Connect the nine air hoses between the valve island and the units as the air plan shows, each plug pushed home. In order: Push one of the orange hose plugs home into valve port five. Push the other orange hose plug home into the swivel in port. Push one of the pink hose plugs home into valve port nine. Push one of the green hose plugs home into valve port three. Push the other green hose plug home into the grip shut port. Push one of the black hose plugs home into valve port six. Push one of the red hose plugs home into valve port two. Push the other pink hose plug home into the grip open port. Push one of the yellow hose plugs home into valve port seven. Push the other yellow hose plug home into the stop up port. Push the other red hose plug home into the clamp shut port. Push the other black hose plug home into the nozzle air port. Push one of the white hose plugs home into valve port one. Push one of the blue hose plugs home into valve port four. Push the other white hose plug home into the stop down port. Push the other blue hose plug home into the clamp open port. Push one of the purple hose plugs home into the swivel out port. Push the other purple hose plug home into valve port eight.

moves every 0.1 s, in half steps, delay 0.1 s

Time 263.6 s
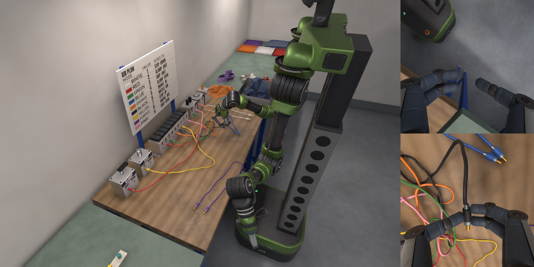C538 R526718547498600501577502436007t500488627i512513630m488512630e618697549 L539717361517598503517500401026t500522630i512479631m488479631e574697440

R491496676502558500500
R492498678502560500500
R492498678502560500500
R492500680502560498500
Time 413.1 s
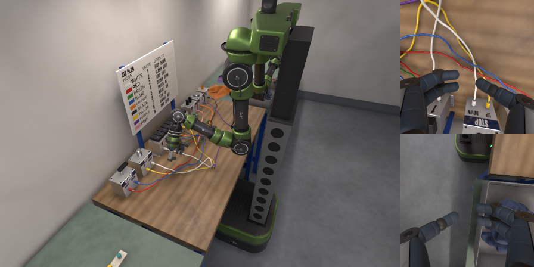C538 R649704644496599484403500526027t500478629i512521631m488521630e593684590 L461709467504599510457511410026t500522629i512479630m488479631e544687466

R500442498e500444500 L500444498e500444500
R500442498e500444500 L500444498e500444500
R500440498e500444502 L500442498e500444500
R500444498e500444500 L502446498e502444500
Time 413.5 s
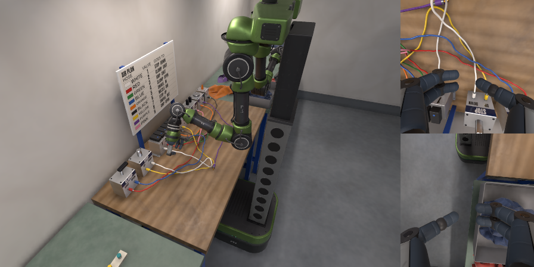C538 R649695644496599484403500525027t500478629i512521631m488521630e593675590 L461700467504599510457511410026t500522629i512479630m488479631e544679466

R500444498e500444500 L502446498e502444500
R502446498e500444500 L502448500e502444500
R502444498e500444500 L500444500e500444500
R502444498e500444500 L500444498e500444500
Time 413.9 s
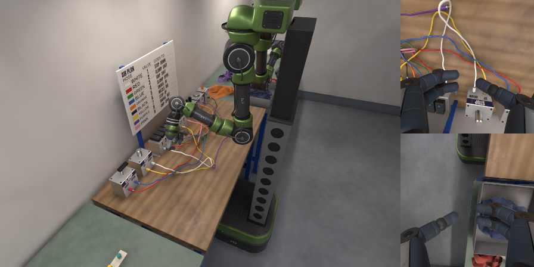C538 R649686644496599484403500525027t500478629i512521631m488521630e593667590 L461691467504599510457511410026t500522629i512479630m488479631e544670466

R500442498e500444500 L500442498e500444500
R500442498e500444500 L500444498e500444500
R500448498e498444498 L500450498e502444500
R500460498e498448496 L500460498e506446499
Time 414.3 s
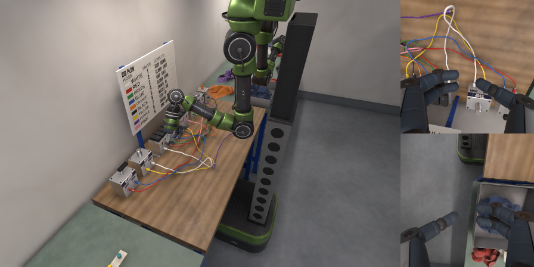C538 R649677644496599484403500525027t500478629i512521631m488521630e593658590 L461682467504599510457511410026t500522629i512479630m488479631e544661466

R500476498e498464496 Le506462499
L502488498
hold
hold
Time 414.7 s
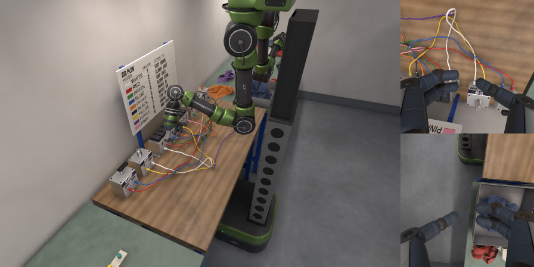C538 R649674644496599484403500525027t500478629i512521631m488521630e593651590 L461679467505599510457511410026t500522629i512479630m488479631e545654466

hold
hold
L515510504502486500500
L532524514504470498500
L556550529508450497500
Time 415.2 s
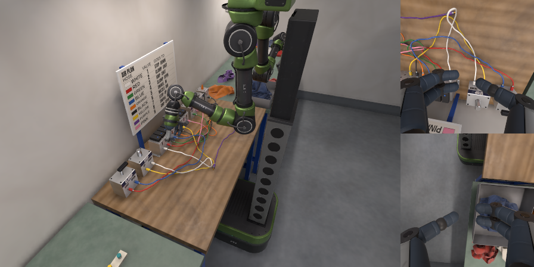C538 R649673644496599484403500525027t500478629i512521631m488521630e593651590 L462679468504599510460511409026t500522629i512479630m488479631e545654466

L568570542512436499500
R502498498 L560584559517426506500
L545588573522418513500
L550586580524414517500
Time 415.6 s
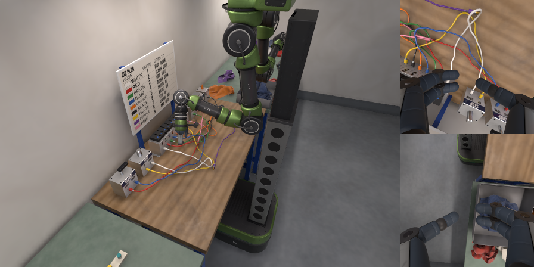C538 R649673644496599484403500525027t500478629i512521631m488521630e593651590 L471690475499598517493517402026t500522629i512479630m488479631e553652463

L568582578526412513500
L603578566525412503500
L631574552523410493500
L648570540518410482500
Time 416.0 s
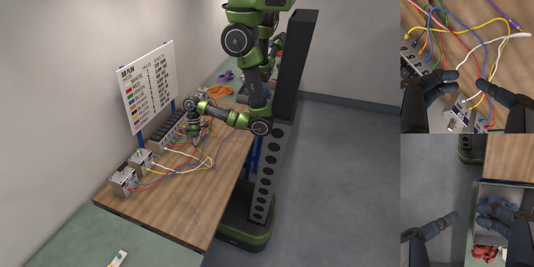C538 R649673644496599484403501525027t500478629i512521631m488521630e593651590 L482703488481595525537530412026t500522629i512479630m488479631e562649455

L651566536511410472500
L644570537499410462500
L630576538491414457500
L604584540479424456500
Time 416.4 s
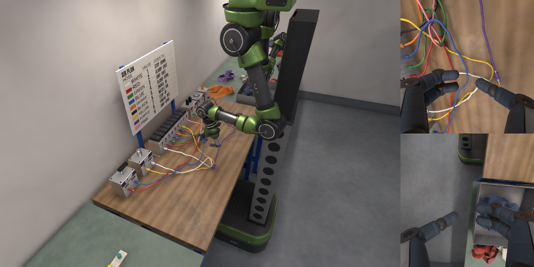C538 R650673644496599484403500525027t500478629i512521631m488521630e593651590 L506714495483596520578526443026t500522629i512479630m488479631e568643441

L575584537473438461500
L546570527474460471500
L522552515482478482500
L509530507
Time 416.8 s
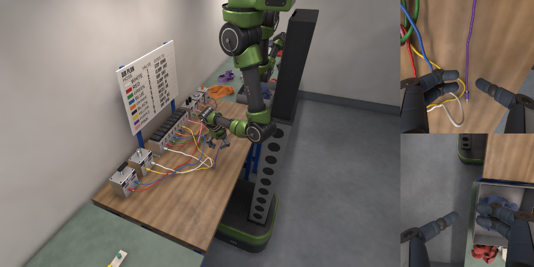C538 R649673644496599484403500525027t500478629i512521631m488521630e593651590 L518727500498600503595503470026t500522629i512479630m488479631e557647440

hold
hold
L500502500500500500500
hold
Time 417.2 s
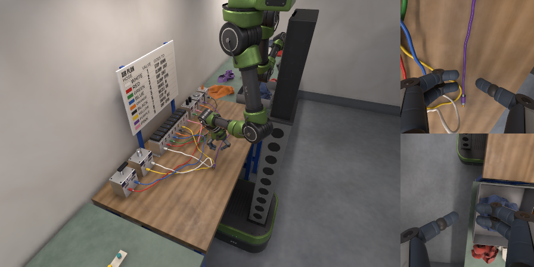C538 R649673644496599484403500525027t500478629i512521631m488521630e593651590 L519730500500600500596500472026t500522629i512479630m488479631e554648442

L498500500
hold
hold
L496516502500500498500t500496500i500504500m500504500
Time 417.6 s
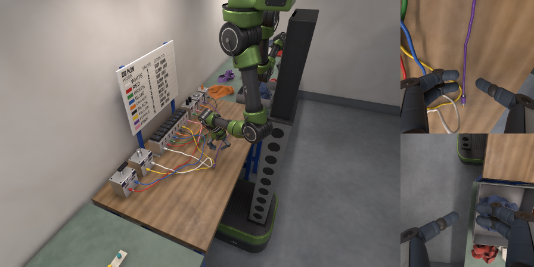C538 R649673644496599484403500525027t500478629i512521631m488521630e593651590 L519730500500600500596500472026t500522629i512479630m488479631e554648442

L495532505500500496500t500495500i500505500m500505500
L491542507499500494500t500495500m500505500
L491544509t500499500i500501500m500501500
L493540507500500496500t500495497i500504498m500504498
